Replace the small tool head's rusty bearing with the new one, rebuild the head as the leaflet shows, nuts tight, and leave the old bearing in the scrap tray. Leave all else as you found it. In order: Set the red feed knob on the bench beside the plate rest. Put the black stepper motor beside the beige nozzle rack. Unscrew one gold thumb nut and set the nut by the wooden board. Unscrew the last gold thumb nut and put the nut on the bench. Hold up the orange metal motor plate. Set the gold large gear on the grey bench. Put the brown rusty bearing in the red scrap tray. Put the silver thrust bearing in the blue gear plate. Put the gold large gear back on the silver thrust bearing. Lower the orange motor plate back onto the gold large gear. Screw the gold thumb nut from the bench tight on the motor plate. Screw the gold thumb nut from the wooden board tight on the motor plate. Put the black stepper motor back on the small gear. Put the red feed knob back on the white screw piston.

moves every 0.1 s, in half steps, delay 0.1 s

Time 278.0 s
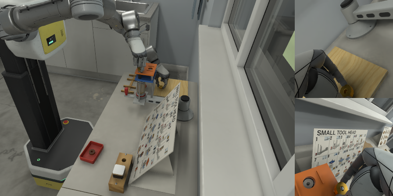C537 R500628485501600501532501405013t515531634i517570636m507549567r489546560e452542437 L536693542500600500415500552011t515469634i516432636m507451567r489453560e463622625

R496498498500482500500t500499500i500500499 Lt499486496
R496498498500460500500t500498500i500501500 Lt499486496
R496500498500430500500t500497500i500503500e481496451 Lt499486496
R499500497500404500500i500503500 Lt499486496
R496498498501388498500m500500501r500500501 Lt499486496
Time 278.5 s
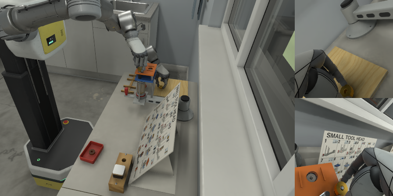C537 R500628485500600500557500418017t515528634i517573635m507549567r489546560e450541432 L536693542500600500415500552011t515469634i516432636m507451567r489453560e463622625

R495498497503382499500m500499506r500498505e447516395 Lt499486496
R496498495503382499500m500498508r500497507 Lt499486496
R496498498503382499500m500498508r500498507e441516410 Lt499486496
R499498497503384499500m499500506r500499506 Lt499486496
R496498498504384502500m500500502e460480465 Lt499486496
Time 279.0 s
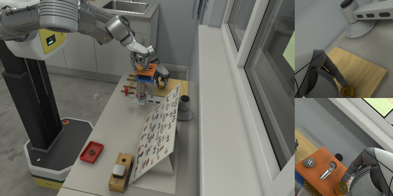C537 R500628485499600499600501506018t515527634i517575635m507547575r489543567e438543409 L536693542500600500415500552011t515469634i516432636m507451567r489453560e463622625

R498498499504404500500m500500502r500500502 Lt499486496
R500494500505434498500m500500502 Lt499486496
R500496500504454500500 Lt499486496
R501496498502458501500e508436557 Lt498486496
R503496499500460500500 Lt498486496
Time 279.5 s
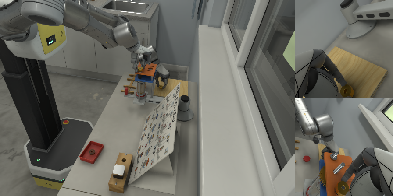C537 R499629485499600500568501573018t515527634i517575635m507547579r489543571e432534408 L536693542500600500415500552011t515469634i516432636m507451567r489453560e463622625

R499496502498456499500 Lt498486496
R495500502500442500500 Lt498486496
R496500495499428502500 Lt498486496
R496500495501416503500e534610487 Lt498486496
R495498502501402503500 Lt498486496
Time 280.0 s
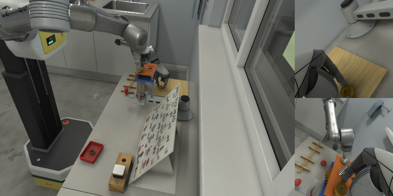C537 R500628485500600499527501596018t515527634i517575635m507547580r489543571e435546405 L536693542500600500415500552012t515469634i516432636m507451567r489453560e463622625

R494496506499390502500e566582555 Lt498486496
R496498503499382502500e570564580 Lt498486496
R497500501499386502500 Lt498486496
R496500498499402502500e555530588 Lt498486496
R496500498496424503500 Lt498486496
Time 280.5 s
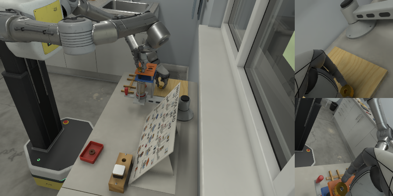C537 R500628485501600501438500578018t515527634i517575635m507547580r489543571e449563417 L536693542500600500415500552012t515469634i516432636m507451567r489453560e463622626

R496498498495458502500 Lt498486496
R496500498496484500500 Lt498486496
Lt498486496
Rt500502500i499499500 Lt498486496
R497498496t501504500i500496500 Lt498486496
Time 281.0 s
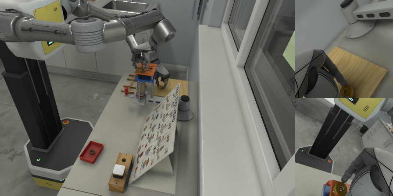C537 R500628485500600500414500551018t515527634i517575635m507547580r489543571e454565426 L536693542500600500415500552012t515469634i516432636m507451567r489453560e463622626

Rt501504500i500496500 Lt498486496
Rt501504500i500496500 Lt498486496
Rt500499500i500496500 Lt498486496
Ri500496500 Lt498486496
Rt500501500i500499500 Lt497486496
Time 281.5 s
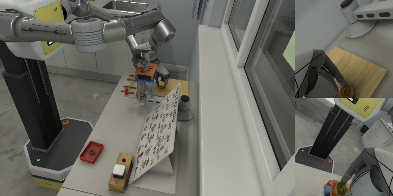C537 R500628485500600500414500551014t515529634i517571636m507547580r489543571e454565426 L536693542500600500415500552012t515469634i516432636m507451567r489453560e463622626

Rt501507499i501495499m500500499r500500499 Lt497486496
Rt501513497i501490497m500500497r500500497 Lt497486496
Rt501515496i502486496m500500496 Lt497486496
R496498498500508500500t501513497r500500497 Lt497486496
R496498498500528500500t501514497i502486496m500500497r500500497 Lt497486496
R496498498500554500500t501514496m500500497r500500497e479496459 Lt497486496
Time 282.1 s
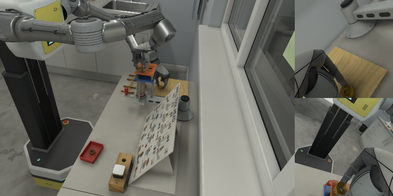C537 R500628485500600499416500555011t515531634i517569635m507547576r489543567e454565426 L536693542500600500415500552012t515469634i516432636m507451567r489453560e463622626

R496498498500584500500t501514496m500500497r500500497e462486435 Lt497486496
R497500496501606498500t501514496m500500497r500501497e447470420 Lt497486496
R497498496501616498500t501514496m500500497r500501497 Lt497486496
R497498496503614499500t501514496m500500497e437442435 Lt497486496i503515496
R496500498504606497500t501514496m500501497r500501498 Lt497486496
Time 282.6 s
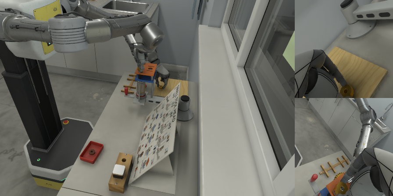C537 R500628485499600498485502599010t515532634i517569635m507547571r489544562e443558410 L536693542500600500415500552012t515469634i516432636m507451567r489453560e463622626

R496500498502598496500t501514496e457398495 Lt497486496
R496498498502580496500t501513497m500501498r500501499 Lt497486496i502514495
R496498498502558496500t501513497m500501499r500502499 Lt497486496
R498498499501544498500t501513497e493422548 Lt497486496
R496498498500538500500t501514496e497460528 Lt497486496
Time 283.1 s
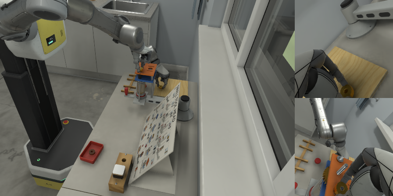C537 R500628485499600500553501585011t515532634i517569635m507549568r489546560e434534410 L536693542500600500415500552012t515470634i518432635m507451567r489453560e463622625

R494500499500536500500t501514496 Lt497485496
R494500499501538498500t501514496 Lt497485496
R495500497501560498500t501514496 Lt497486496i501513496
R495500497501588498500t501514496 Lt497485496
R496498498501608498500t501513497e529550504 Lt497485496
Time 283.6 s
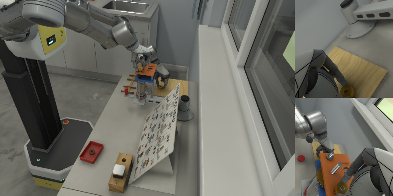C537 R500628485499600499584501554011t516532634i517570635m507549568r489547560e432537406 L536693542500600500415500552012t515470634i517432635m507451567r489453560e463622625

R497498501501616498500t500512497 Lt497485496
R497500501498618499500t500512497e559498577 Lt497485496
R497500501498618499500t500513496 Lt497485496
R497498501497618501500t501513496e559486606 Lt497485496
R496498498497618501500t501513496 Lt497485496
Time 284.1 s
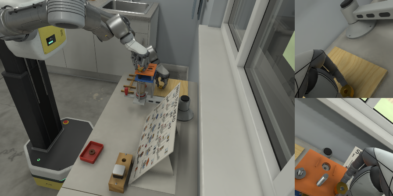C537 R500628485500600502590501456011t515532634i517569635m507549568r489547560e443542417 L536693542500600500415500552012t515470634i517432635m507451567r489453560e463622625

R496498500496606503500t501514496e545498599 Lt497485496
R496498500496592503500t501514496i502488496 Lt497485496
R496498500496564503500t500507499i501494499 Lt497485496
R496498500496532503500t500499500i500501500 Lt497485496
Lt497485496
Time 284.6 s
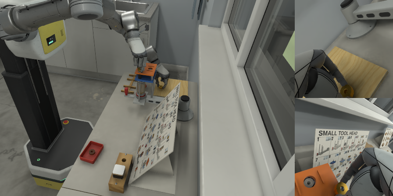C537 R500628485501600501533500406012t515531634i517569635m507549568r489547560e452541437 L536693542500600500415500552012t515470634i517432635m507451567r489453560e463622625

R496498500499500502500t500499500 Lt497485496
Rt500499500i500501500 Lt497485496
R496498500500498500500t500498500 Lt497485496
Rt500497500i500503500 Lt497485496
Lt497485496
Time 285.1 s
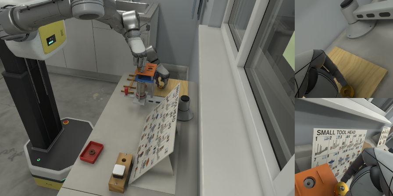C537 R500628485500600500533500406016t515528634i517572636m507549568r489547560e453542438 L536693542500600500415500552012t515470634i517432635m507451567r489453560e463622625

Lt497485496
R497500496500486500500i500501500m500499505r500498504 Lt497485496
R497500496500462500500m500498508r500497507 Lt497485496
R496498498500432500500m500498508r500497507 Lt497485496
R496498498502406501500i499501500m500500506r500499506e469498427 Lt497485496
R495498497503390499500m500500505r500500504 Lt497485496
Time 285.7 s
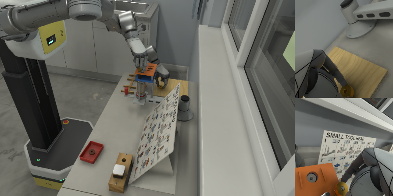C537 R500628485500600500556500417018t515526634i517575636m507547575r489544566e451541433 L536693542500600500415500552012t515470634i517432635m507451567r489453560e463622625

R495498497503384499500m500500502r500500503e448510398 Lt497485496
R495500497503382499500m499500502 Lt497485496
R496500498503382499500 Lt497485496
R497498496503382499500e445508428 Lt497485496
R497498496502382501500 Lt497485496
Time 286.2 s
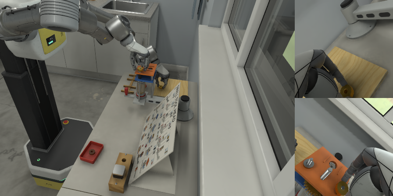C537 R500629485499600499600501504019t515526634i516576636m507547580r489543571e438544409 L536693542500600500415500552012t515470634i517432635m507451567r489453560e463622625

R498496499504402500500 Lt497485496
R500494500505432498500e492454519 Lt497485496
R500496500504454500500 Lt497485496
R500496500502460501500e508436557 Lt497485496
R501496498500462500500e512464545 Lt497485496
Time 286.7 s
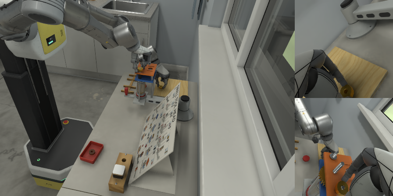C537 R499629485499600500569501572019t515526634i516576636m506547580r489543571e432534408 L536693542500600500415500552012t515470634i517432635m507451567r489453560e463622625

R499498502501462498500 Lt497485496
R494500503500450500500 Lt497485496
R495500497497434501500e523622449 Lt497485496
R496498495499420502500 Lt497485496
R496498500501406503500e545604508 Lt497485496
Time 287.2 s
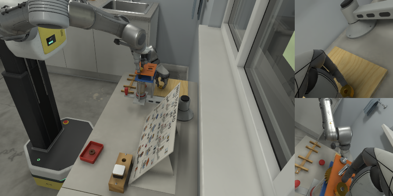C537 R500629485500600499533501594019t515526634i516576636m506547580r489543571e435543406 L536693542500600500415500552012t515470634i517432635m507451567r489453560e463622625

R495498502501392503500 Lt497485496
R496498503499386502500e569568571 Lt497485496
R497500501499384502500 Lt497485496
R497498501499394502500e561534594 Lt497485496
R496500500496412503500 Lt497485496
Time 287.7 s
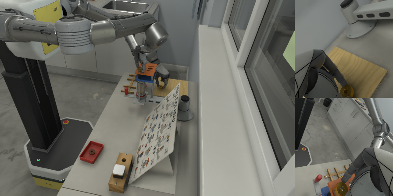C537 R500628485501600501443500582019t515526634i516576636m506547580r489543571e448562416 L536693542500600500415500552012t515470634i517432635m507451567r489453560e463622626

R496498498496444503500 Lt497485496
Lt497485496
Lt497485496
R497498496498500499500t500501500i500498500 Lt497485496
Rt501505500i500495500 Lt497485496
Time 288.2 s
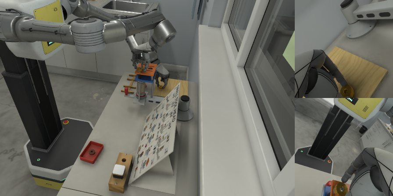C537 R500628485499600500414499552019t515526634i516576636m506547580r489543571e454566426 L536693542500600500415500552012t515470634i517432635m507451567r489453560e463622626

R498498499498500499500i500494500 Lt497485496
Rt501505500i500494500 Lt497485496
Rt500499500i500494500 Lt497485496
Rt500502499i500497499 Lt497485495
Rt500507498i501492497m500500499r500500499 Lt497485495
